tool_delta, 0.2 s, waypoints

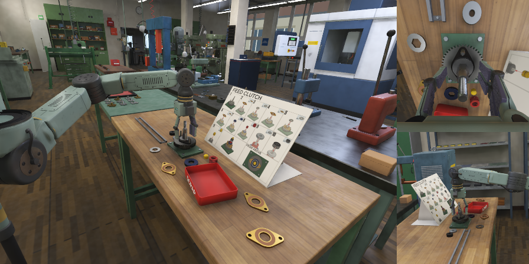R -46 366 830, 0 100 0, 84 0 54, 68. Base. Camera 1304, 1 39 92, 100 -4 0

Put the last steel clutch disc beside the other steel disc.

R502501510500500500500 B500500500
